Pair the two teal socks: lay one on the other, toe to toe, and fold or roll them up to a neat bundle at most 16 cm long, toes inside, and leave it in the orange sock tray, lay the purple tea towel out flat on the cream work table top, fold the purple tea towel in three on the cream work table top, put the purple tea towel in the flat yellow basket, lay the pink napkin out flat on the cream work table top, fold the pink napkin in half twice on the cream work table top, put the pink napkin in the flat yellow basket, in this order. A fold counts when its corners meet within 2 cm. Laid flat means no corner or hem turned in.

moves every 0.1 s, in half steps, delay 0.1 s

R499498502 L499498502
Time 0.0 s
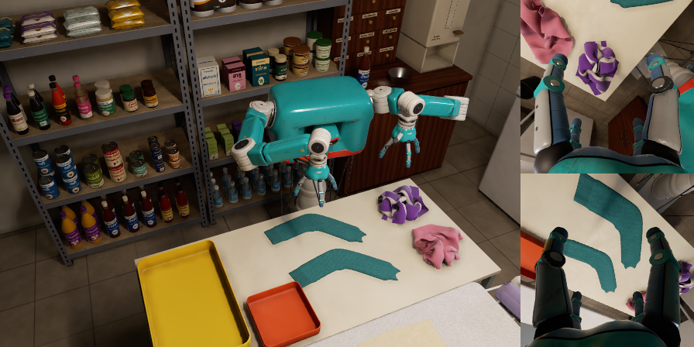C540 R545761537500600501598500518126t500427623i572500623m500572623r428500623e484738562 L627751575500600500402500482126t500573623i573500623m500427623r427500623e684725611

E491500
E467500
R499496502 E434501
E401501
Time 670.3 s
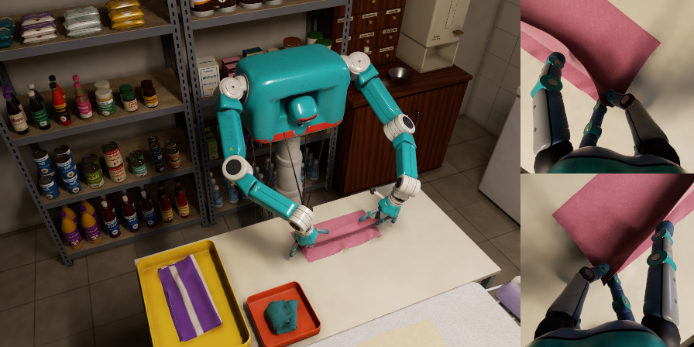C540 R540811517518594529551516415000t500494625i583500619m500507628r424500622e477746549 L610811545468594510485484598000t500505625i575500622m500494628r425500622e635747610

R506510496479488514500 L499506493495526482500
R506512496477494515500 L497510492492514476500
R505514498476498517500 L499514493488504474500
R504512500479500514500 L500514496489500477500
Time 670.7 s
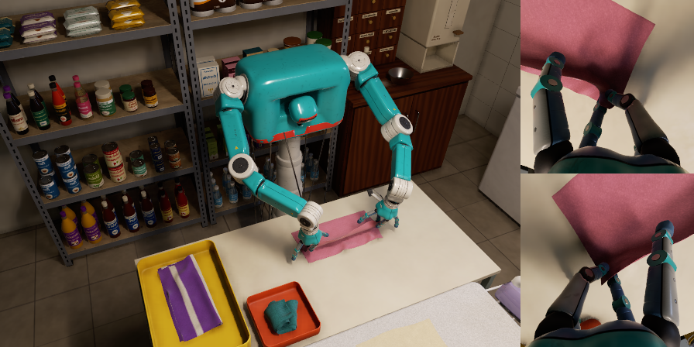C540 R541814515505599516557510419000t500494625i583500619m500507628r424500622e481745549 L610813543483598511501489599000t500505625i575500622m500494628r425500622e631745607

R504508502487502509500 L499510497491498482500
R499502502493502505500 L498504499
R499498502 L499500502499500497500
hold
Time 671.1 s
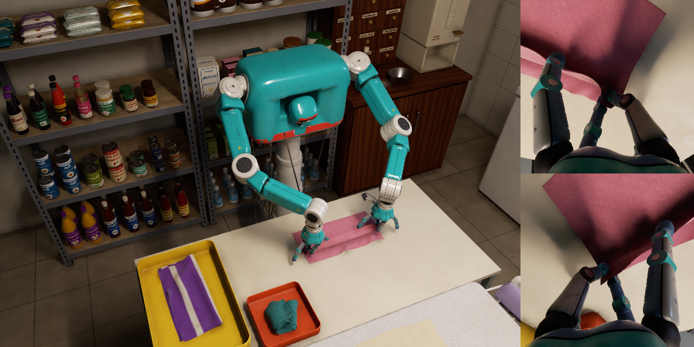C540 R542816515497600505556506417000t500494625i583500619m500507628r424500622e483745550 L610816541496600504499495600000t500505625i575500622m500494628r425500622e631747607

hold
hold
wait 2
R496498503
hold
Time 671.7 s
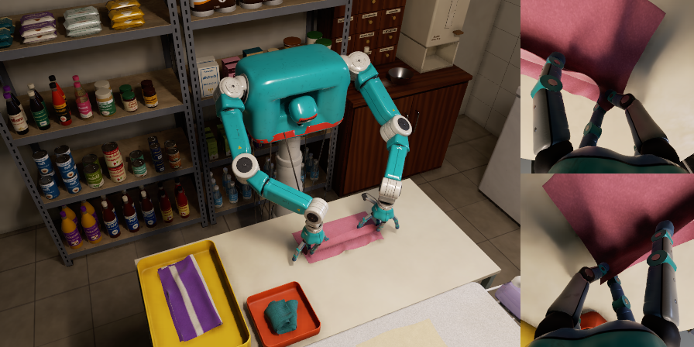C540 R542816515497600505556506417000t500494625i583500619m500507628r424500622e483745550 L610816542496600505500495600000t500505625i575500622m500494628r425500622e631747607

hold
hold
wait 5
R499498502497504501500 L499500502499492497500
R499500502497510501500 L497502501499484493500
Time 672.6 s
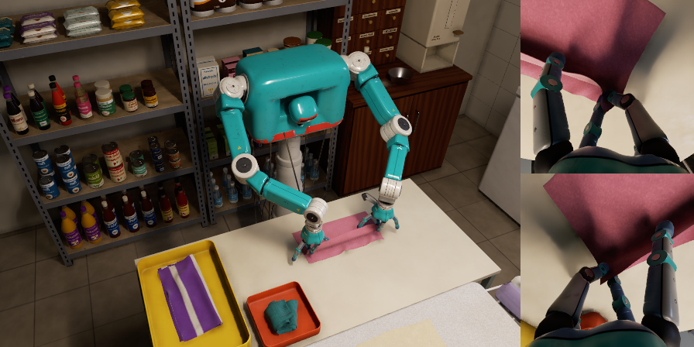C540 R541816515497600504555505417000t500494625i583500619m500507628r424500622e483745550 L610816542497600504497495600000t500505625i575500622m500494628r425500622e631747607

R500504500496516503500 L497502501500478491500
R502506501495520502500 L498502499500472491500
R503506504495522502500 L499504497496468494500e495500497
R503504504496524500500 L498506499496468496500
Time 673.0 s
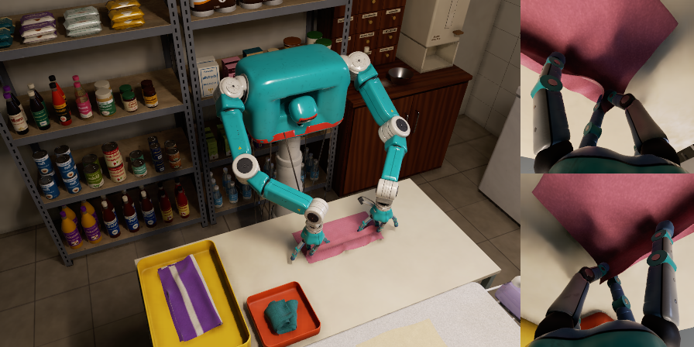C540 R542818515496600502543503410000t500494625i583500619m500507628r424500622e484746551 L610818541502600504477497597000t500505625i575500622m500494628r425500622e629747607

R502504501496524498500 L500506500496468498500
R500506500496522498500 L501506498496468500500
R500504500496518498500 L501504498496474500500
R500502500498512499500e501498498 L500504500497482501500
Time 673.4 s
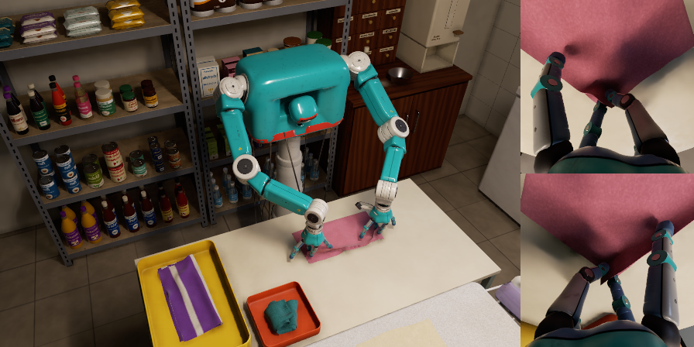C540 R542819514497600500529501404000t500494625i583500619m500507628r424500622e484748551 L610819540502600501458500591000t500505625i575500622m500494628r425500622e628748607

hold
R500496500500502500500
hold
hold
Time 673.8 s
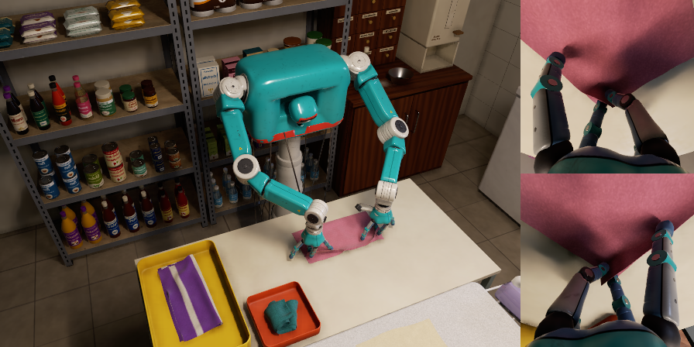C540 R542820514497600500525501403000t500494625i583500619m500507628r424500622e484747551 L610820540502600501453500588000t500505625i575500622m500494628r425500622e628749608

R499498502
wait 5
Rt500513493i503500498m500479489 Lm500521490
Rt500507495i504500498m500486493r495500498 Lt500494495i506500498m500514493r494500497
Rt500496497i509500493m500500496r487500493 Lt500505497i514500492m500500496r488500494
Rt500489498i507500495m500509495r484500490 Lt500511498i515500491m500489496r484500491
Rt500488499i510500492m500513495r487500490 Lt500512499m500485496
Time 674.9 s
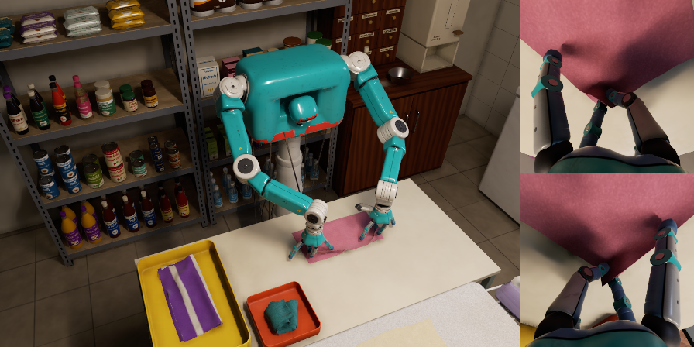C540 R542820514497600500525501403000t500493623i588500616m500506626r416500618e484747551 L610820540502600501453500588000t500508623i584500618m500495626r417500618e628749608

Rt500491500i507500494r490500492 Li510500492m500486497r491500493
Rm500507500r494500495 Lt500503500m500493499
Ri503500497m500502501 Lm500498500
Lm500500501r497500497
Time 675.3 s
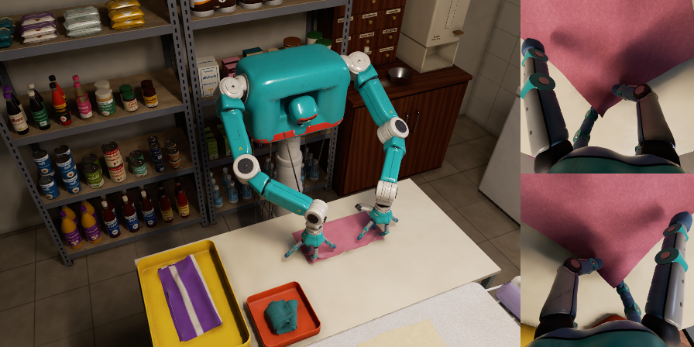C540 R542820514497600500525501403023t500482623i593500611m500518623r404500609e484747551 L610820540502600501453500588022t500518623i595500609m500482622r407500612e628749608

hold
Lr497500497
R500498500498500499500 L500498500498500499500
R502498496495498497500 L502498496496502500500
R503500495494496495500 L503498495494504499500
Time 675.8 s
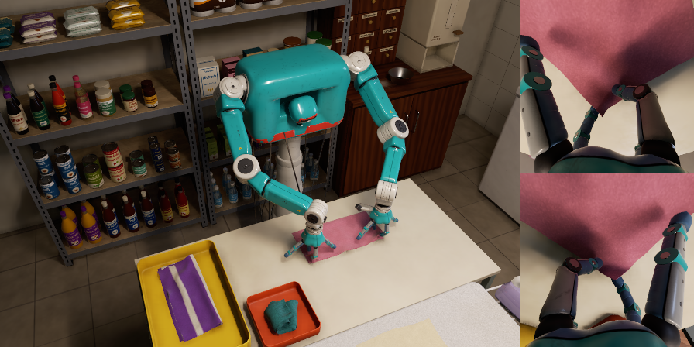C540 R542820514497600499525500403023t500482623i593500611m500518623r403500608e484747551 L610820540502600500453501588022t500518623i596500608m500482623r407500612e628749608

R504500493494494495500 L503498490492506498500
R504498491494494495500 L503500490492506498500
R503498490494496495500 L505498489492506498500
R503498490492496494500 L505498489490506497500
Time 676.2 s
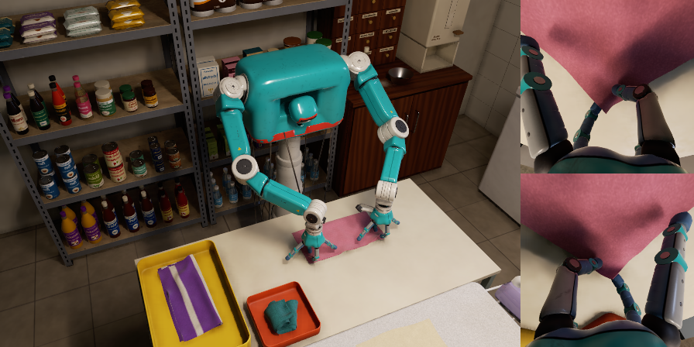C540 R543820512501600494529494404023t500482623i593500611m500518623r403500608e482748551 L611821538503600494457506590022t500518623i596500608m500482623r407500612e629749608

R504498488491496496500 L504498488490506497500
R504498487490496497500 L504498488491506496500
R505496485490496497500 L505496489491506496500
R505496485490494497500 L504496488491506496500
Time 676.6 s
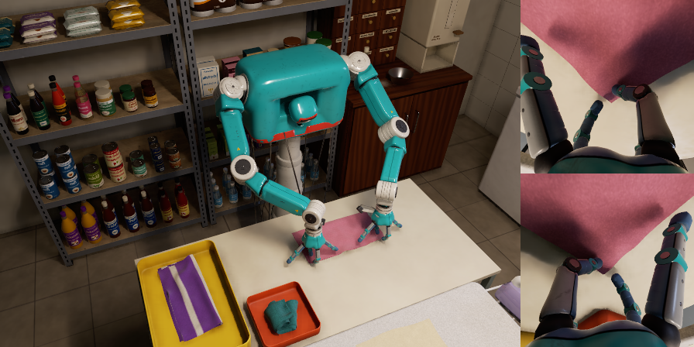C540 R544821508505599488531487406023t500482623i593500611m500518623r403500608e482748551 L612821534505599487461513591022t500518623i596500608m500482623r407500612e629749609

R504496487490496497500 L504496488491506496500
R505494489491496496500 L504494488491506496500
R504490491491498496500 L504492491491504496500
R502482492490500497500 L506486492490502497500
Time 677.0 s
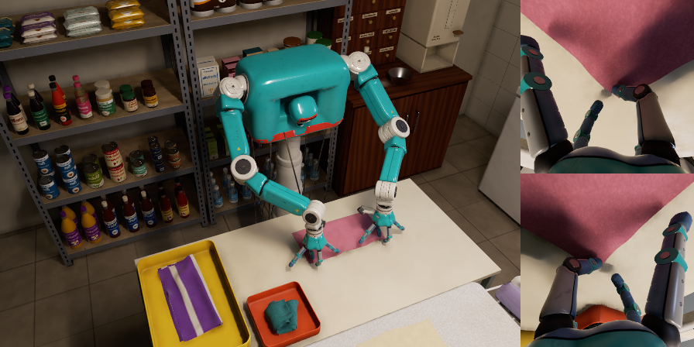C540 R545820506507598482534481408023t500482623i593500611m500518623r403500608e481748551 L613820532507598482465520592022t500518623i596500608m500482623r407500612e630749609

R499474493490500497500 L505478494490500497500
R499472497493500496500 L505472498493500496500
R496472498496500498500 L504472502495500497500
R496472503 L501470503498500499500
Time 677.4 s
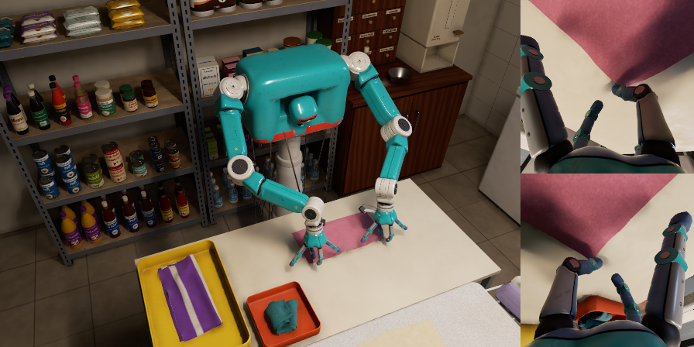C540 R546816504509596475533474409023t500482623i593500611m500518623r403500608e478747550 L615816530509596475467526591022t500518623i596500608m500482623r407500612e633749610

R496468504502500501500 L499470506502500501500
R495466506 L500468509
R494466508502500501500 L501466512502500501500e519484503
R492466512502500501500 L500464513502500501500
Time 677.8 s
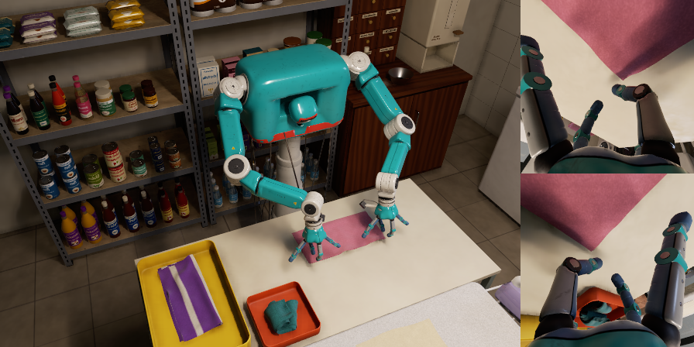C540 R545810504509597476533474409023t500482623i593500611m500518623r403500608e476745548 L615811531509596475467527590022t500518623i596500608m500482623r407500612e636747611

R491468513502500501500 L498466513502500501500
R494474513 L498472513
R496480509502500501500 L499478511502500501500
R497488505 L499488506
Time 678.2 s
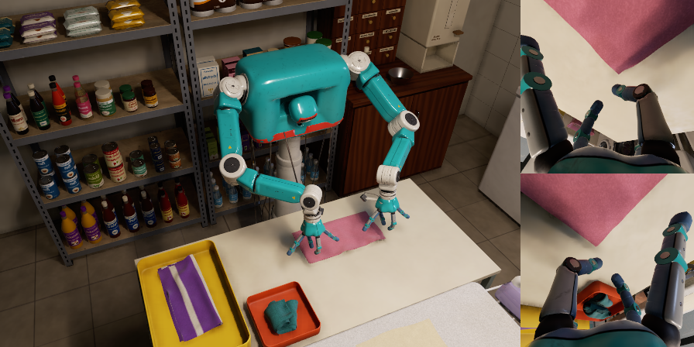C540 R543803507509597477534476409023t500482623i593500611m500518623r403500608e472743547 L615804534509597476466525591022t500518623i596500608m500482623r407500612e640744612

R498494504
hold
hold
R504496506500492500500t500496501m500505500 L497492514498504499500t500505500m500495500
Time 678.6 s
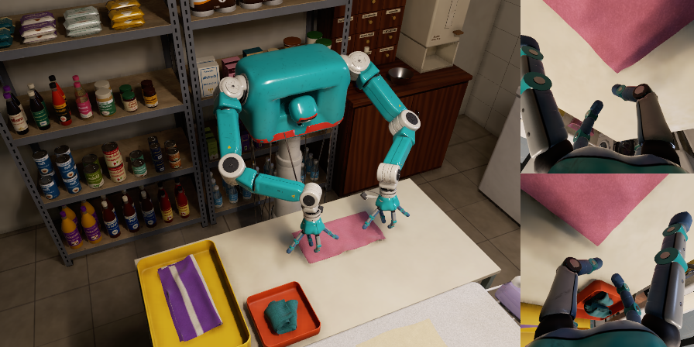C540 R543803507508597478534476409023t500482623i593500611m500518623r403500608e472743547 L615803534508597477466525591022t500518623i596500608m500482623r407500612e640744612

R508496511501484503500t500487501m500513500 L497488530496510496500t500512500m500488500
R512496517502478505500t500480500m500521500e510490494 L496484545494514495500
R514498522504472506500t500475500m500526500 L493480555492518494500
R515498523505468509500t500474500m500528500 L490482557490520493500
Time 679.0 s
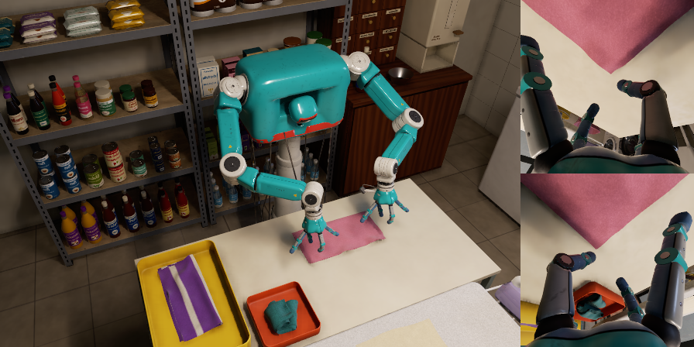C540 R545803510509598481549479415061t500462624i593500611m500537624r403500608e473742546 L614800542509595472477530593044t500529623i596500608m500472623r407500612e647745619

R517496524505466509500t500474499m500528499 L487484558490522493500
R516496526504466506500t500476500m500528499 L486490556489522495500
R514496525504466506500t500485500m500519499 L484494555489522495500
R516496526503466508500t500493500 L481496556487522496500e527500545
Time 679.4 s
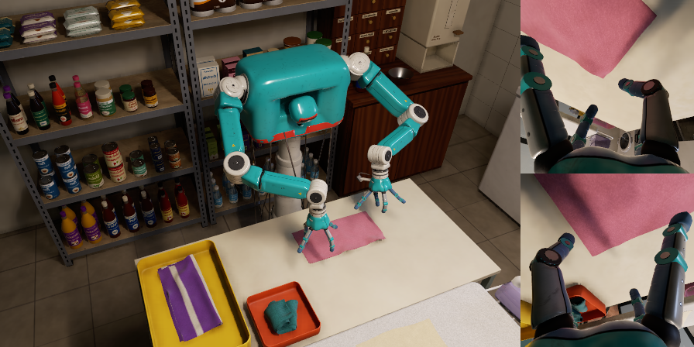C540 R549803515507599486570485430126t500431624i593500611m500570623r403500608e477740546 L611798554508592462494538592046t500530623i596500608m500470623r407500612e654746629

R517498524503468508500t500496499 L480498555484522496500
R519498525504468506500 L477500551484522496500
R519496525505466507500 L473504549484522496500
R521494526504466506500 L472504548484522496500
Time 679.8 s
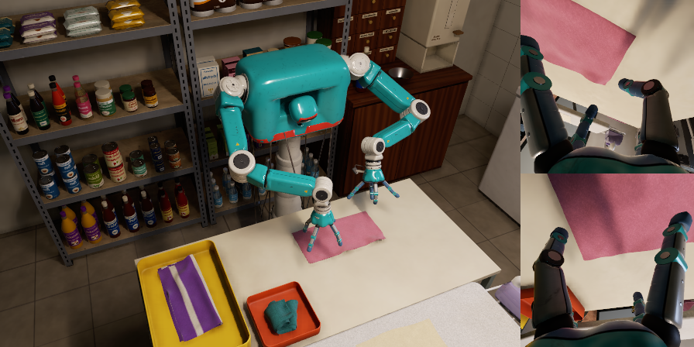C540 R553803521505599490586491450126t500427623i593500611m500573623r403500608e481739546 L606799565503587450510549587046t500530623i596500608m500470623r407500612e658747639

R522494527502466505500 L472506548486522497500
R523498529503466504500 L472506548484522496500
R526502529504466504500 L472506547484522496500
R526504529504466504500 L472508548484522496500
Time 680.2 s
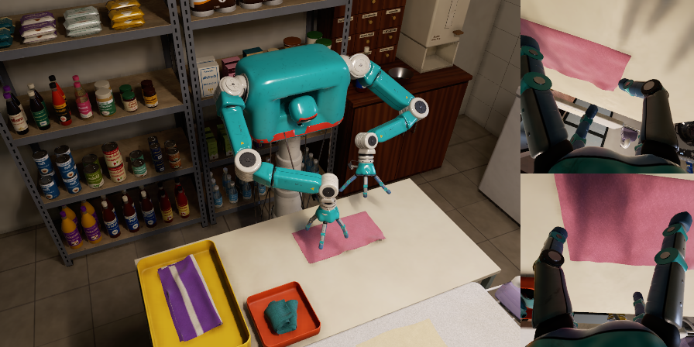C540 R558803526503600494596495473126t500427623i593500611m500573623r403500608e487738547 L600800575496580441525558577046t500530623i596500608m500470623r407500612e660750649

R528506529504466502500 L470510548483524498500
R528510529504466502500 L467510548483524498500e502508541
R528512529503466504500 L464510547485522499500
R528514529503466504500 L462514546485520499500
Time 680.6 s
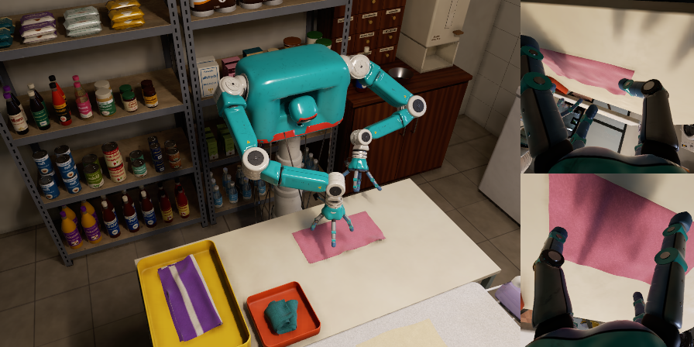C540 R563806532502600497600498496126t500427623i593500611m500573623r403500608e491739549 L593803584488573433537566566046t500530623i596500608m500470623r407500612e661752656

R527516527503466504500 L461520543485520499500
R523518525504466502500 L455526542484520501500
R521522521504466502500 L452532543484520501500
R516534517501472503500 L452534539484518501500
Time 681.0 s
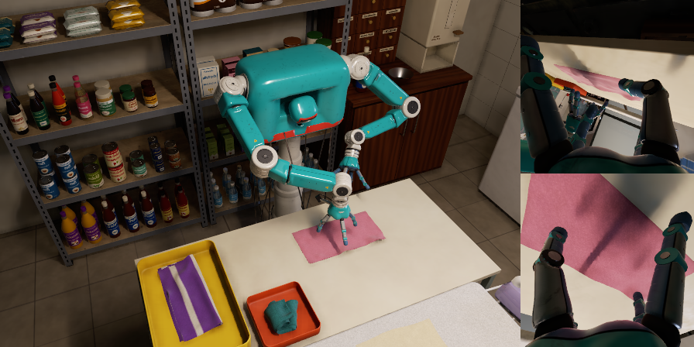C540 R569810537501600500598499521126t500427623i593500611m500573623r403500608e499740552 L584808593477565428546573551046t500530623i596500608m500470623r407500612e658757666

R513544513500480500500 L455532533487518500500
R508544511500486500500 L463524526490514502500
R505534507500490500500 L472516520493510501500e488512512
R503518504 L488508512
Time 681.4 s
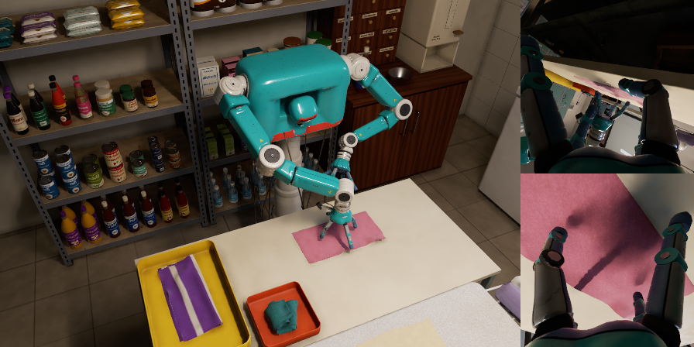C540 R571820540499600500594500535126t500427623i593500611m500573623r403500608e505743558 L575815599468559426550577539046t500530623i596500608m500470623r407500612e653763673

R501504503 L496500503
hold
hold
hold
hold
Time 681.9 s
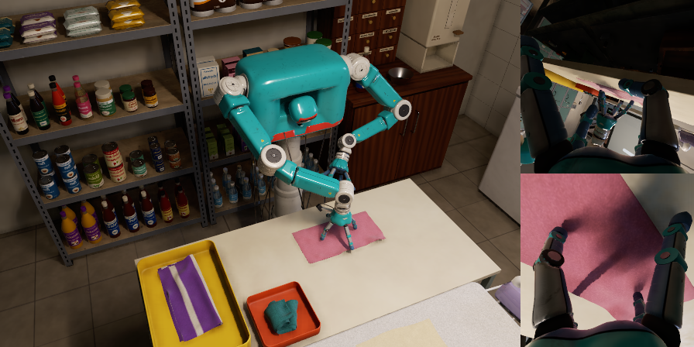C540 R572821540500600500593500536126t500427623i593500611m500573623r403500608e506744559 L574815600467558425551577538046t500530623i596500608m500470623r407500612e652763674

R500496500
hold
R502494501
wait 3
R498502499
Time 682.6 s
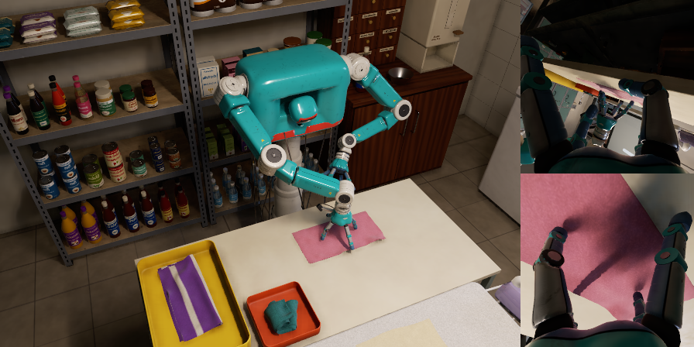C540 R572821540500600500593500536126t500427623i593500611m500573623r403500608e506744559 L574815600467558425551577538046t500530623i596500608m500470623r407500612e652763674

R498506499
hold
hold
hold
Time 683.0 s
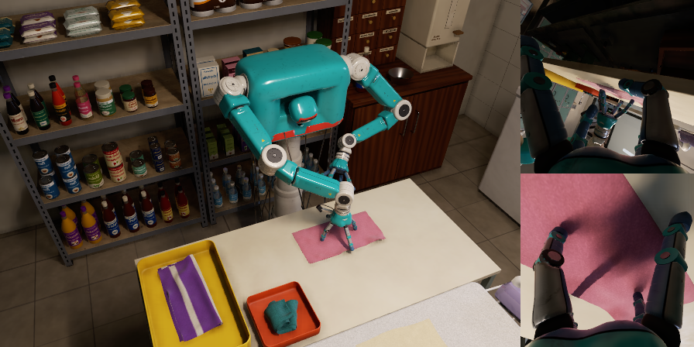C540 R572822540500600500593500536126t500427623i593500611m500573623r403500608e507744560 L574815600467558425551577538046t500530623i596500608m500470623r407500612e652763674

R500500500
R500502500
R499504502
R499504502
hold
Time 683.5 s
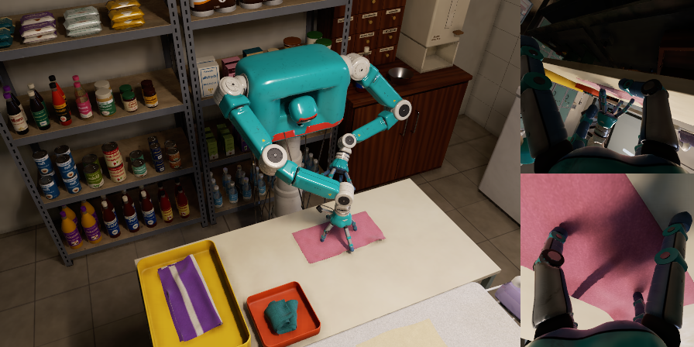C540 R572824540500600500593500536126t500427623i593500611m500573623r403500608e507745561 L574815600467558425551577538046t500530623i596500608m500470623r407500612e652763674

hold
hold
R499498502500504500500t500501501
R500498500500510500500
R498498499500518500500
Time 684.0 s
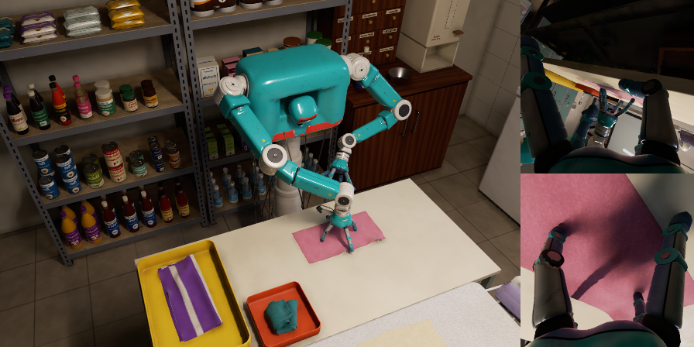C540 R572823540500600500594500535126t500426623i593500611m500573623r403500608e507745561 L574815600467558425551577538046t500530623i596500608m500470623r407500612e652763674

R497498501500522500500m500499501
R497498501500524500500t500502500
R498498499500526500500
R498500499500526500500e503496499
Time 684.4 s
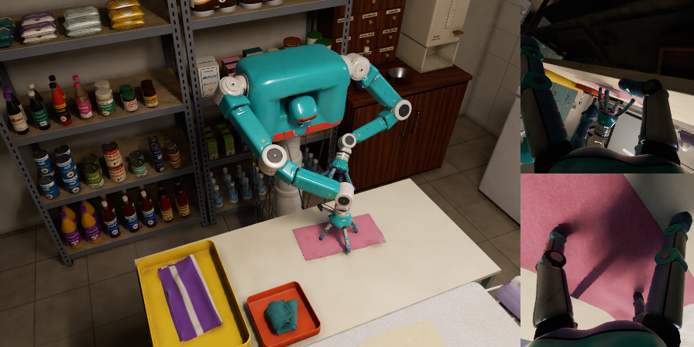C540 R572823540500600500598500521126t500427623i594500611m500574623r403500608e507745561 L574815600467558425551577538046t500530623i596500608m500470623r407500612e652763674

R497500501500524500500m500498500
R498498499500524500500
R498498499500526500500m500497500
R497498501500526500500t500500501
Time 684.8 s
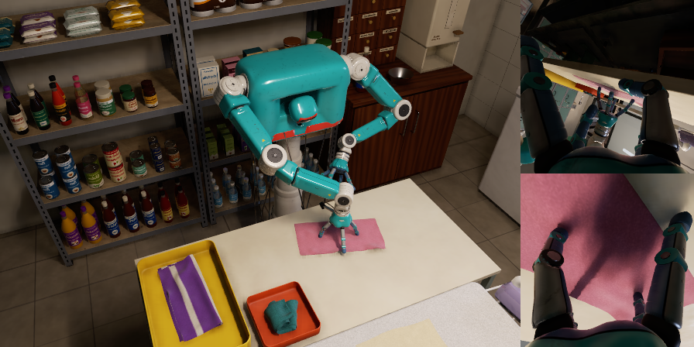C540 R572823539500600500600500501126t500428623i594500611m500573623r403500608e507745561 L574815600467558425551577538046t500530623i596500608m500470623r407500612e652763674

R497498501500524500500
R497498501500524500500
R499500502500526500500
R500500500500526500500m500500501
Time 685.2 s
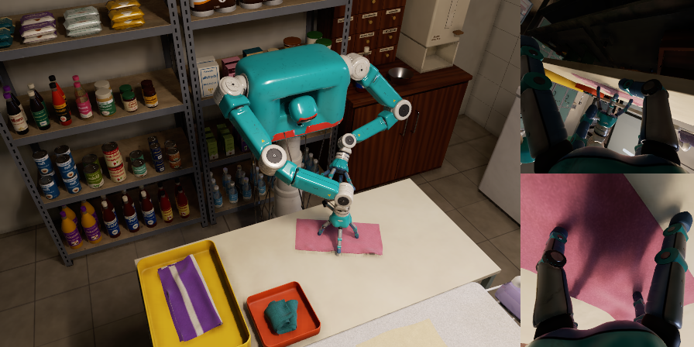C540 R571823539500600500599500485126t500427623i594500611m500571623r403500608e507745561 L574815600467558425551577538046t500530623i596500608m500470623r407500612e652763674

R500500500500524500500
R497500501500524500500m500500501
R497500501501522498500t500502500i503500497
R497500501501516498500
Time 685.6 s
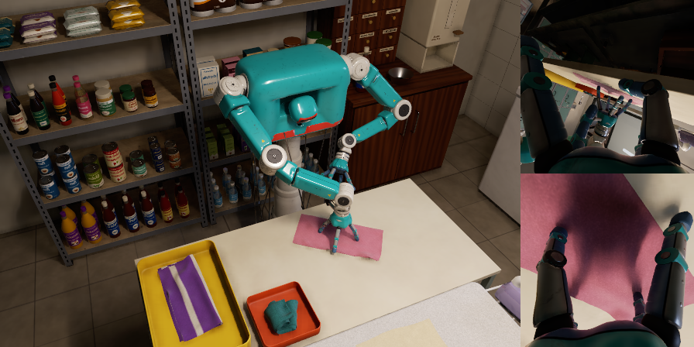C540 R572823539500600500594500467126t500427623i594500611m500573623r403500608e507745561 L574815600467558425551577538046t500530623i596500608m500470623r407500612e652763674

R499500502500512500500
hold
hold
hold
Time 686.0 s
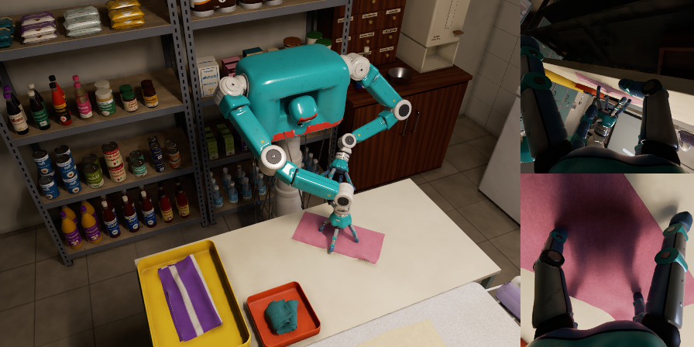C540 R572823539500600500591500459126t500427623i594500611m500573623r403500608e507746561 L574815600467558425551577538046t500530623i596500608m500470623r407500612e652763674

R498500499500504500500
R498500499500508500500m500498500
R497500501500512500500
R497500501500516500500
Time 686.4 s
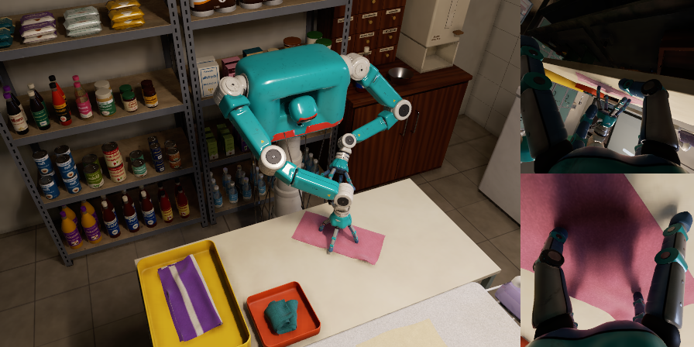C540 R571824539500600500589500455126t500427623i594500611m500573623r403500608e507746561 L574815600467558425551577538046t500530623i596500608m500470623r407500612e652763674

R497500501500518500500m500498501
R497500501500518500500
R497500501500518500500
R497500501500518500500
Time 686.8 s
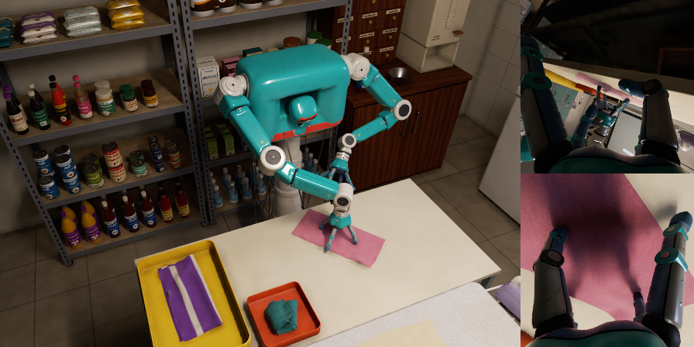C540 R571824539500600500583500444126t500427623i594500611m500573623r403500608e506746561 L574815600467558425551577538046t500530623i596500608m500470623r407500612e652763674

R497500501500518500500
R497500501500518500500t500501501
R497500501500518500500
R497500501500520500500
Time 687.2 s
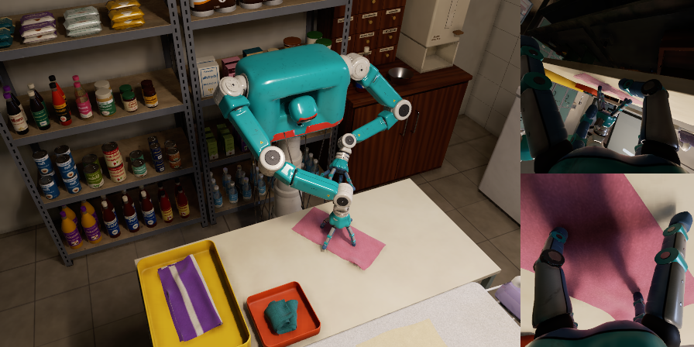C540 R571824539500600500575500434126t500427623i594500611m500573623r403500608e506747562 L574815600467558425551577538046t500530623i596500608m500470623r407500612e652763674

R497500501500520500500
R497500501500518500500
R497500501500518500500t500502501
R496500503500518500500
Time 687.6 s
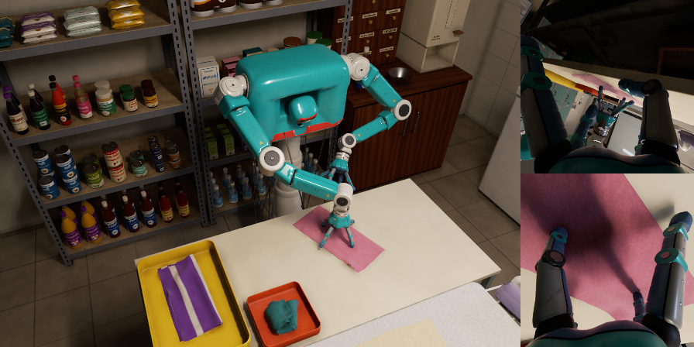C540 R571823539500600500565500424126t500427623i594500611m500573623r403500608e506747562 L574815600467558425551577538046t500530623i596500608m500470623r407500612e652763674

R496500504500518500500
R496502504500516500500t500502500
R496502504500516500500e496500496
R495500506500518500500
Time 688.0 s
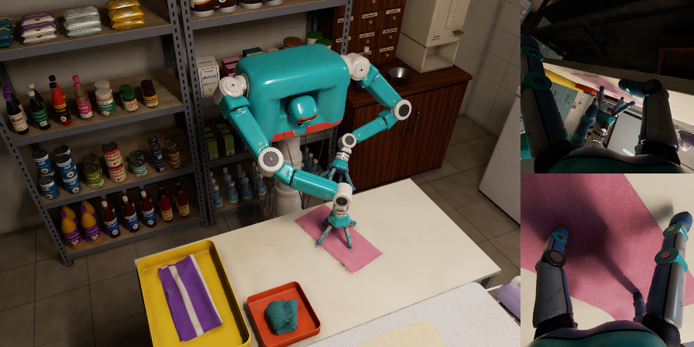C540 R570824540500600501554500416126t500428623i594500611m500573623r403500608e505748561 L574815600467558425551577538046t500530623i596500608m500470623r407500612e652763674

R495500506500518500500
R496500509500516500500m500497501
R495500511500516500500
R495502511500518500500
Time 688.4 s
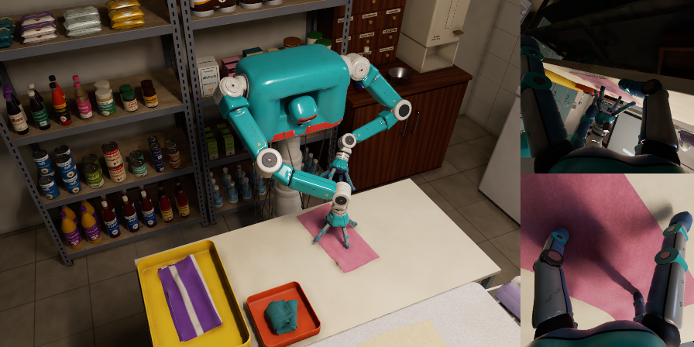C540 R569823541500600500544500410126t500428623i594500611m500573623r403500608e503748561 L574815600467558425551577538046t500530623i596500608m500470623r407500612e652763674

R494500513500516500500t500500501
R493500519500512500500t500500501
R491502527t500499500
R489502532
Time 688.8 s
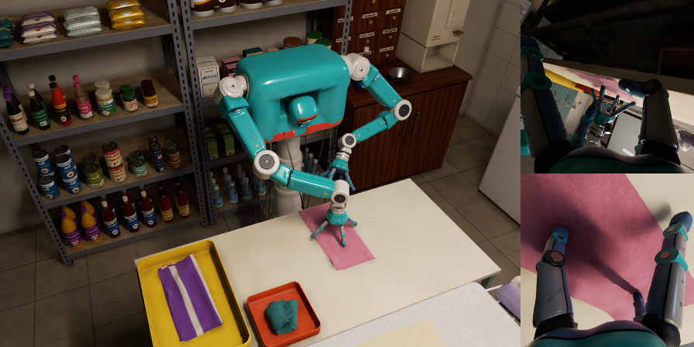C540 R568823545500600500535500406126t500427623i594500611m500573623r403500608e500751560 L574815600467558425551577538046t500530623i596500608m500470623r407500612e652763674

R488502530
R488500523t500501500
R493500514
hold
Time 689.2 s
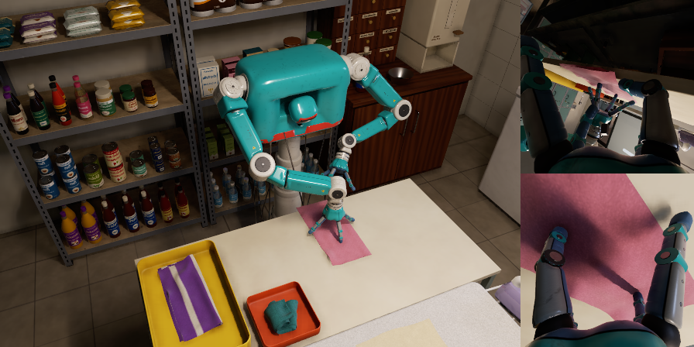C540 R567823549500600500535500406126t500427623i594500611m500573623r403500608e497753560 L574815600467558425551577538046t500530623i596500608m500470623r407500612e652763674

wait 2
Rm500498502
hold
R498500504
R496502504m500497501
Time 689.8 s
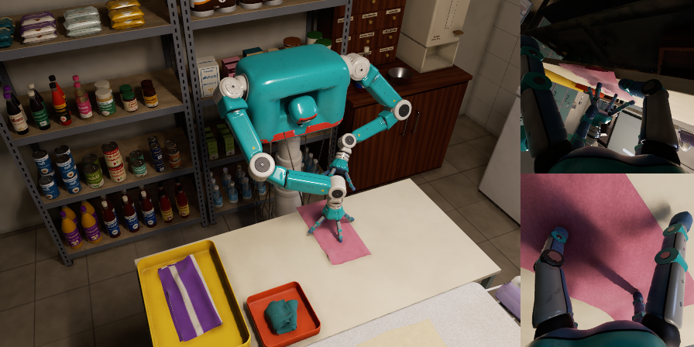C540 R566823549501600500535500406126t500428623i594500611m500573624r403500608e497753560 L574815600467558425551577538046t500530623i596500608m500470623r407500612e652763674

R496498504
R496490504t500501501
R496478503
R497466501t500500501m500500499
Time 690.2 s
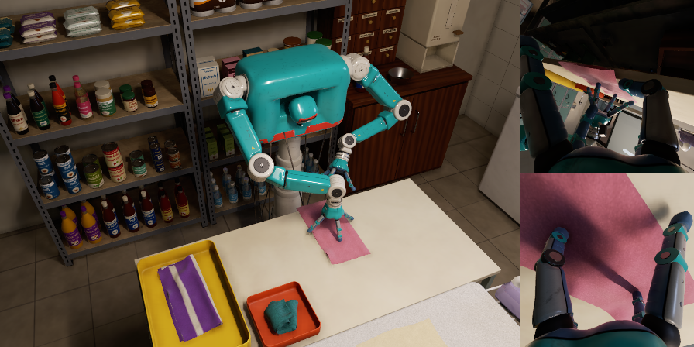C540 R566822550500600500535500406126t500428624i594500611m500571624r403500608e495753559 L574815600467558425551577538046t500530623i596500608m500470623r407500612e652763674

R500472500t500499500m500502499
R500486500t500499499
hold
hold
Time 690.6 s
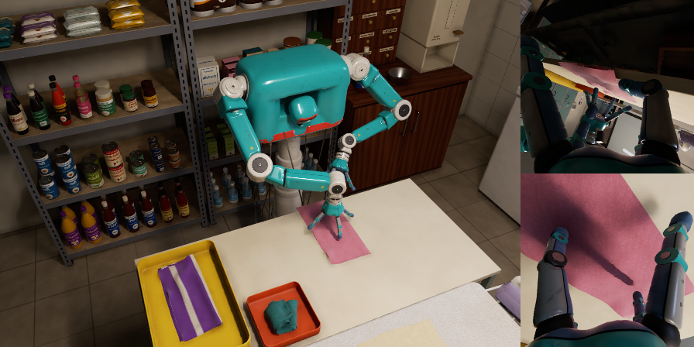C540 R566818550500600500535500406126t500427623i594500611m500573623r403500608e495752558 L574815600467558425551577538046t500530623i596500608m500470623r407500612e652763674

R491484505494498499500t500502500m500498500
R481472511487494496500t500511500m500489500
R471462517480490495500t500512500m500489500
R464456523474488494500t500511499i502500498m500490499e452490476
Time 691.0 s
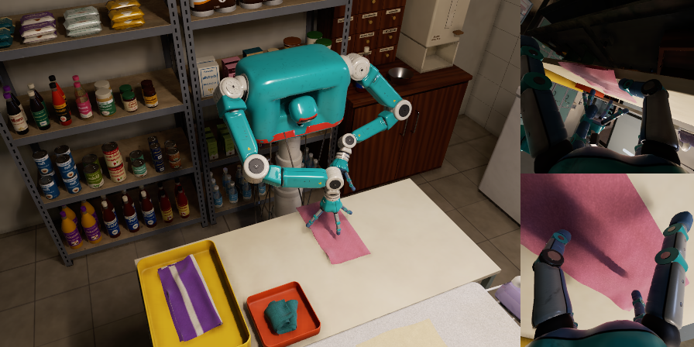C540 R562814552503600491539491408113t500437624i594500611m500563624r403500608e489751556 L574815600467558425551577538046t500530623i596500608m500470623r407500612e652763674

R462458528472486493500t500507499m500490499
R461466530470486492500t500506500m500489500
R457482532470486492500t500505500m500488500
R456492534470486489500t500505500i503500497m500488500
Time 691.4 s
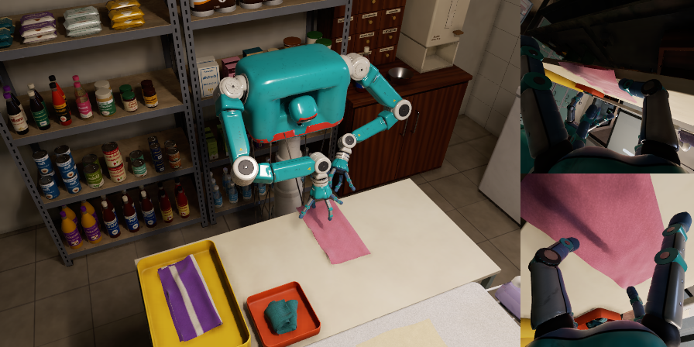C540 R555807557510596473546471416095t500445623i593500611m500553623r403500608e481750553 L574815600467558425551577538046t500530623i596500608m500470623r407500612e652763674

R453496537470486489500t500506500m500488500 L496500500
R449498540470484489500t500508500m500488500 L492502498
R451498540470484489500t500508500m500488500 L488506496498502499500
R452500543470486488500t500508500m500489500e474512507 L487510496
